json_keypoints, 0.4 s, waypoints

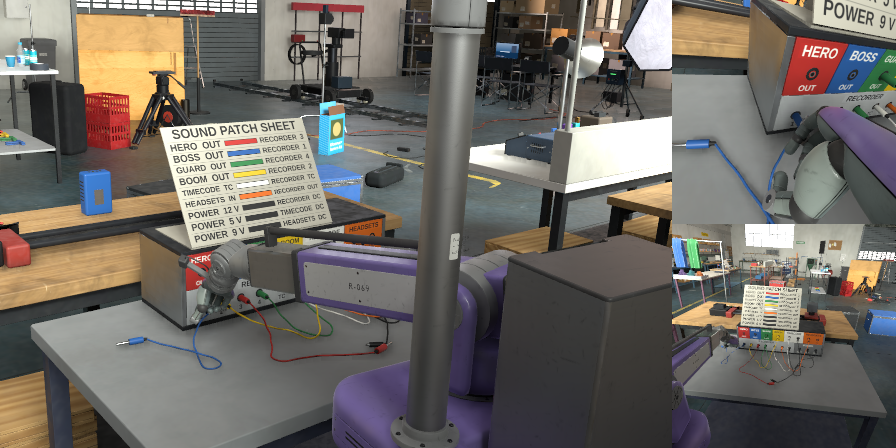R 758 177 75, 19 36 -91, 85 -53 -3, 9, tips 17 28 104, 18 67 105, 6 36 87, -8 31 78, -18 33 70. Base. Camera -695 729 751, 81 -51 -28, -52 -85 4
{"arm": {"points": [734.9, 134.5, 185.0, 745.9, 184.8, 75.7, 770.1, 169.8, 74.9], "thumb": [17.3, 28.2, 104.3], "index": [17.8, 67.2, 105.4], "middle": [6.4, 36.2, 86.6], "ring": [-8.5, 31.3, 78.4], "little": [-18.5, 32.7, 70.3]}, "base": [0.0, 0.0, 0.000]}

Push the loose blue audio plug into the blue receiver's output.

{"arm": {"points": [810.1, 216.2, 148.4, 799.7, 265.7, 38.6, 828.3, 263.0, 38.5], "thumb": [17.3, 28.6, 104.3], "index": [17.8, 67.3, 105.3], "middle": [6.4, 36.2, 86.9], "ring": [-9.2, 31.6, 77.7], "little": [-18.1, 32.6, 70.1]}, "base": [-0.1, 0.2, 0.000]}
